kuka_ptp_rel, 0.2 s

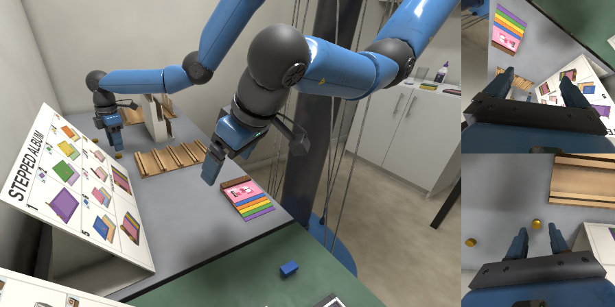R joints 80 27 61 0 -88 -45, 169 -720 56, 0 1 -100, 57 82 0, 43. L joints -42 41 62 25 -100 -71, 451 -250 216, -27 -33 -91, 87 -49 -8, 94. Torso joints 732. Base. Camera 822 -178 458, -85 -15 -50, -19 98 2

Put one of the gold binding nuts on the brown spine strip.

R: PTP_REL {A1 0.03, A2 0.48, A3 -2.14, A4 0.00, A5 1.64, A6 -0.03}
L: PTP_REL {A1 -0.01, A2 0.02, A3 -0.05, A4 -0.01, A5 0.02, A6 0.00}
